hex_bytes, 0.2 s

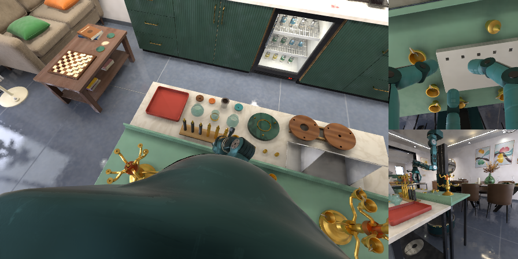R 129 774 249, 2 100 -6, 56 -6 -83, 46, tips 0 -32 152, 27 16 152, -27 16 152. Base. Camera 1719, 0 89 46, 100 0 0

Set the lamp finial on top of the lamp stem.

976928916814819926B01800800800800800800800800800800800800
